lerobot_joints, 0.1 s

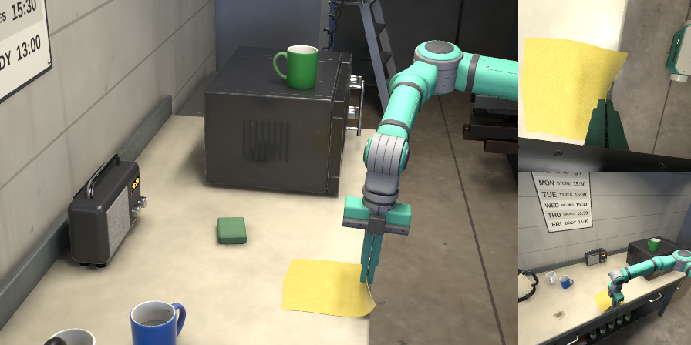R joints 21 94 -101 101 89 -78 -10, 601 249 38, 5 0 -100, -100 0 -5, 2. Camera 633 1538 852, 14 -90 -42, -99 -16 2
{"j1.pos": 20.8, "j2.pos": 94.1, "j3.pos": -100.5, "j4.pos": 101.3, "j5.pos": 88.9, "j6.pos": -78.3, "j7.pos": -9.6, "grip.pos": 2}

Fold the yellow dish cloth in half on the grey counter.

{"j1.pos": 18.7, "j2.pos": 92.7, "j3.pos": -99.3, "j4.pos": 91.6, "j5.pos": 98.5, "j6.pos": -82.8, "j7.pos": -18.5, "grip.pos": 0}
